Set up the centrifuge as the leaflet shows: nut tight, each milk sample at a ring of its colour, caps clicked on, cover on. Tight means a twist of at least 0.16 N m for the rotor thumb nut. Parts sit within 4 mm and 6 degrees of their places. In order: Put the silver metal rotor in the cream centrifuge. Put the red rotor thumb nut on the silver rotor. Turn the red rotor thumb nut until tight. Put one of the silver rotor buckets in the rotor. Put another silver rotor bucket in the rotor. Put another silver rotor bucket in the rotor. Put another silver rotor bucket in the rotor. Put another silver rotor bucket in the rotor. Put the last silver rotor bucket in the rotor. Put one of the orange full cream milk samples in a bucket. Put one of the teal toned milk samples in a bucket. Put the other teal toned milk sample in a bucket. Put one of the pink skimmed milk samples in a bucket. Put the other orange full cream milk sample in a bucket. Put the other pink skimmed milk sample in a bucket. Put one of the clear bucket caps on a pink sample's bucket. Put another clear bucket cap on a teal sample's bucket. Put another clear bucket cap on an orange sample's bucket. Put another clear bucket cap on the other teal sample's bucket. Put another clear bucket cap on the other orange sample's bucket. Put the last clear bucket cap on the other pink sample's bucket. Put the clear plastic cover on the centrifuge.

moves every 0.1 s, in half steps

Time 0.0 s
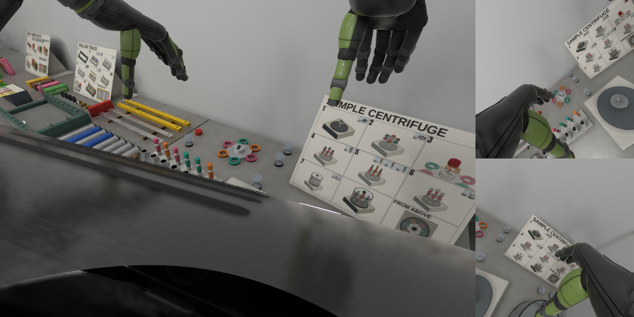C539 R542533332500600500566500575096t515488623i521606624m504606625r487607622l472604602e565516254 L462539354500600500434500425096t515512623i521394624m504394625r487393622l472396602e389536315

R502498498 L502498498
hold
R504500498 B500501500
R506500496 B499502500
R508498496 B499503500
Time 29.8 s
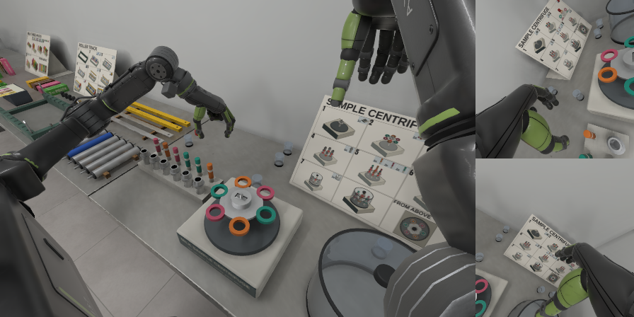C539 R543533331500600500567500574096t515488623i521606624m504606625r487607622l472604602e527531252 L481589391500600499402500482058t515490625i524417625m507416626r490460566l479461560e392578393

L470504572502464500500
L468504570500466500500
L468504568500466500500
L470504570500466500500
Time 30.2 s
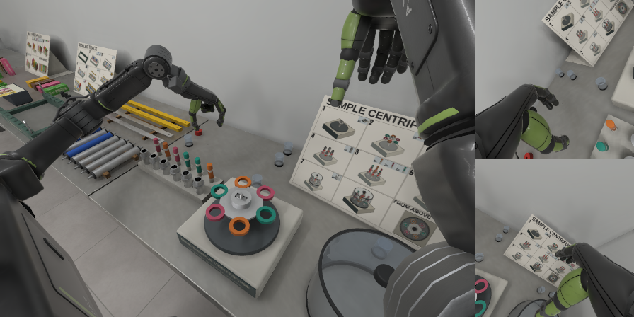C539 R543533331500600500567500574096t515488623i521606624m504606625r487607622l472604602e527531252 L474591406500600500410500457058t515490625i524417625m507416626r490460566l479461560e386578394

L473506574502464502500
L473510576502464502500
L473514578500466500500
L469522582500466500500e486500499
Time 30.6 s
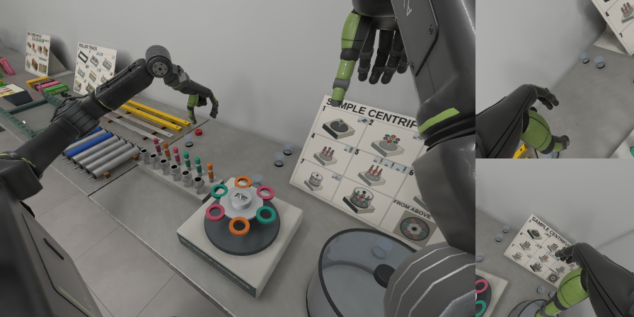C539 R543534331500600500567500574096t515488623i521606624m504606625r487607622l472604602e527531252 L469593421500600499422499438058t515490625i524417625m507416626r490460566l479461560e383578394

L467526582502466500500
L467532584502468500500
L467542584502470500500
L469540584502472500500
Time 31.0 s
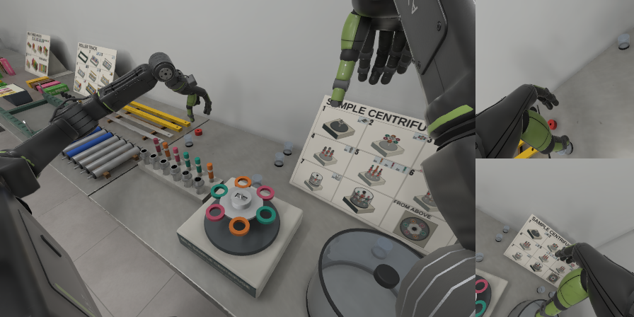C539 R543534331500600500567500574096t515488623i521606624m504606625r487607622l472604602e528530251 L462602442500600500441500419058t515490625i524417625m507416626r490460566l479461560e381579394

L469540582502474500500
L469540582502474500500
L471542580502476500500
L476550570502480500500
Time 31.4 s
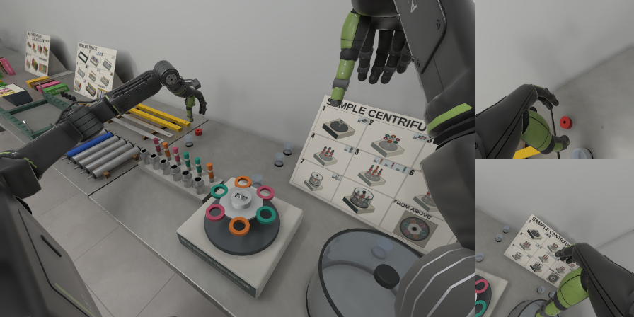C539 R543533331500600500567500574096t515488623i521606624m504606625r487607622l472604602e528530251 L455611460500600499457499410058t515490625i524417625m507416626r490460566l479461560e385581393

L481554555502484500500
L490554531502490500500
L495548510502494500500
L498538500
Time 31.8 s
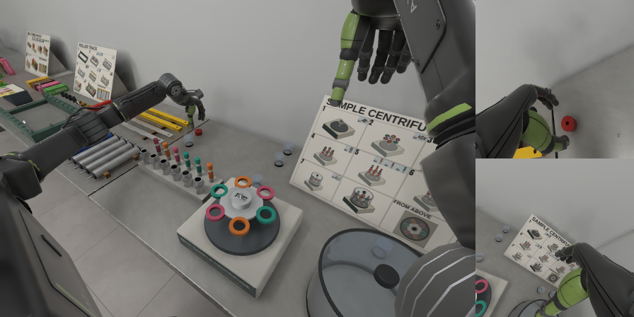C539 R543534331500600500567500574096t515488623i521606624m504606625r487607622l472604602e528530251 L453622466500600500463499407058t515490625i524417625m507416626r490460566l479461560e387585393

L500524498
L502510498
hold
hold
hold
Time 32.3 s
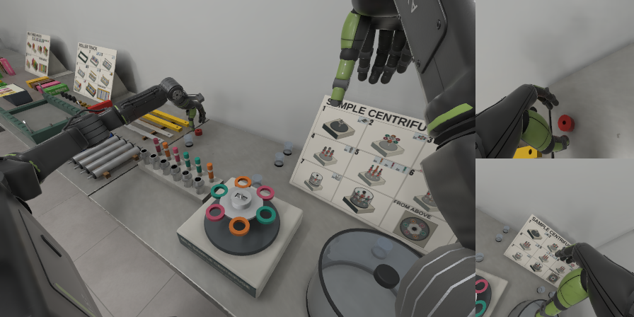C539 R543533331500600500567500574096t515488623i521606624m504606625r487607622l472604602e528530251 L453626466500600500463500407058t515490625i524417625m507416626r490460566l479461560e388587393

hold
hold
L500496496
hold
L500498496
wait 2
L500504498t500495500i500505500m500505500
L500510498
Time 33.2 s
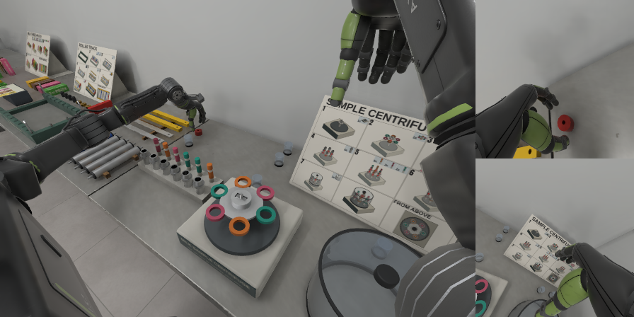C539 R543533331500600500567500574096t515488623i521606624m504606625r487607622l472604602e528530251 L453626466500600500463500407056t515489625i524418625m507417626r490460566l479461560e387587393

L500518498t499500500i499500500m500501500
L500522498t500493499i499503500m500504499r500500499l500500499e498504500
L500524498t500501500i500501500m500501500r500500501l500501500
L498518498t500494499i500505499m500504499r500500499l500500499
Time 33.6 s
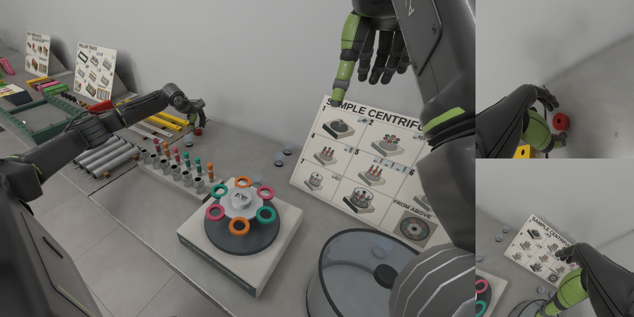C539 R543534331500600500567500574096t515488623i521606624m504606625r487607622l472604602e528531252 L453631466500600500463500407047t515484624i523422626m507422625r490460565l479461559e387589393

L500512498t500501500i501500500m500499500r500500501l500500501
L500510498i500499500
L500506498m500499500
hold
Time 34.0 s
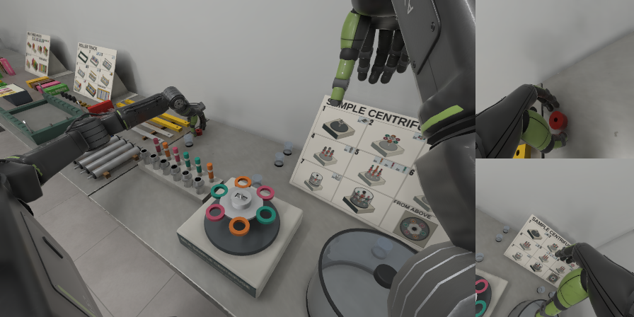C539 R543533331500600500567500574096t515488623i521606624m504606625r487607622l472604602e528530252 L453634466500600500463500407047t515484624i524422625m507421625r490460566l478461560e387590392

hold
hold
Lt500495500i500505500m500505500
hold
Li500505500
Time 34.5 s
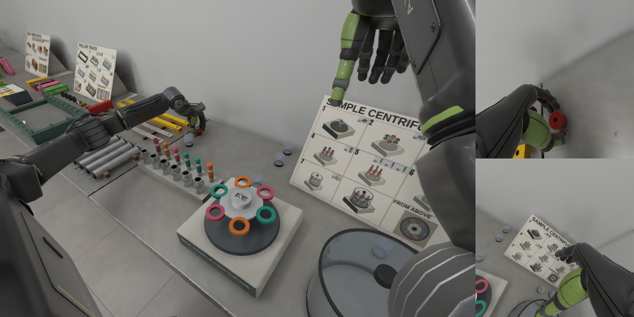C539 R543533331500600500567500574096t515488623i521606624m504606625r487607622l472604602e528530252 L453634466500600500463500407039t515480624i524426625m507426625r490460566l478461560e387590392

Lt500496500i500505500m500504500
Li500505500m500504500
Lt500497500i500505500m500504500
Lt500496500i500505500m500504500
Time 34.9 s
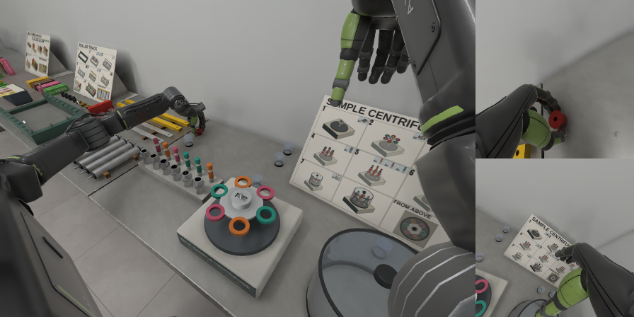C539 R543533331500600500567500574096t515488623i521606624m504606625r487607622l472604602e528530252 L453634466500600500463500407031t515477624i524432625m507430625r490460566l478461560e387590392

Lt500496500i500505500m500504500
Lt500501500i500501500m500504500
Lm500505500
Lt500492499i499504499m500502499r500500499l500500499
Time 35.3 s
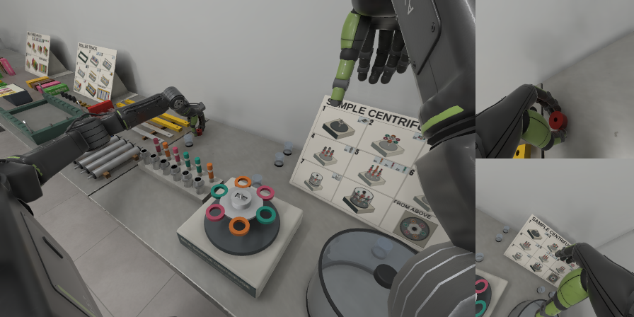C539 R543533331500600500567500574096t515488623i521606624m504606625r487607622l472604602e528530252 L453634466500600500463500407029t515478624i524434625m507434625r490460566l478461560e387590392

Lt502479495i499510497m499506497r500500497l500500497
Lt502477494l501500497
Lt502478494i499511497m499508497r500500497
Lt502478493i498513496m500509496r500500497l501499497
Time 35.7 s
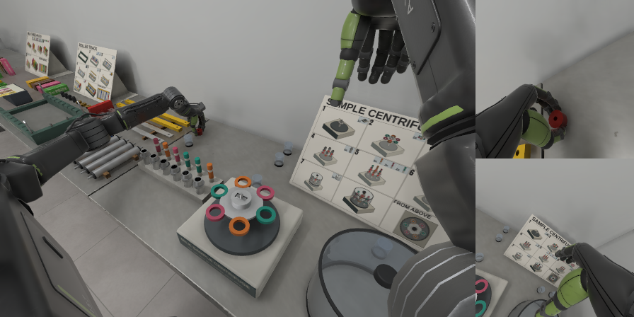C539 R543533331500600500567500574096t515488623i521606624m504606625r487607622l472604602e528530252 L453634466500600500463500407025t515474624i524434625m506434625r490460563l479461557e387590392

L500490496
L500478496m500509497r500500497
L500460498r500500497l500500498
L500446498
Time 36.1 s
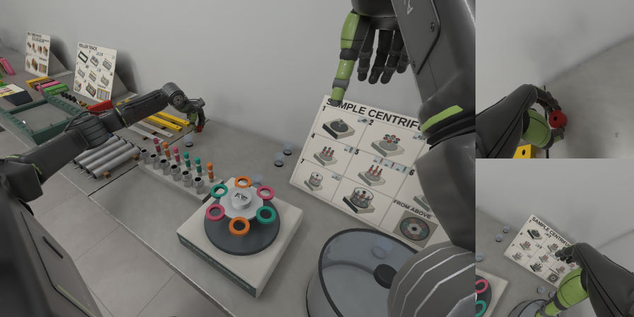C539 R543533331500600500567500574096t515488623i521606624m504606625r487607622l472604602e528530252 L453629466500600500463500407025t515474624i524434625m506434625r490460559l479460554e387588393

L502430496r500499497l500500498
L503416490
L510416469
L518426443r500499499l500499499
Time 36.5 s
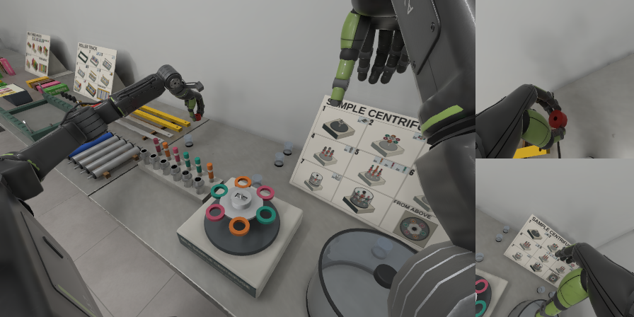C539 R543533331500600500567500574096t515488623i521606624m504606625r487607622l472604602e528530252 L455613462500600500463500407025t515474624i524434625m506434625r490459557l479460552e387582393

L525436426t502477493i498514496
L527440420t502474491i498516495m500511495r500499499l500499499e492480501
L529444416t503471490i498517495m500512495r499499499l500499499
L531444416t503470489i497518494m500513495
